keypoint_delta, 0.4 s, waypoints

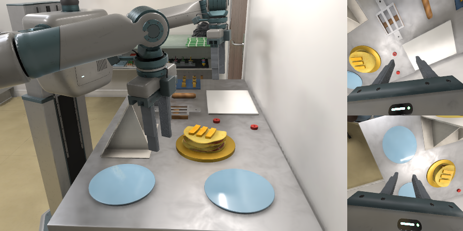R -39 328 604, 5 99 9, 46 -11 88, 50. L 164 306 1072, 6 100 -3, 39 0 92, 76. Camera 478, -1 41 91, 100 2 0

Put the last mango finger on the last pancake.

R500500500 L502499504499500503500500502
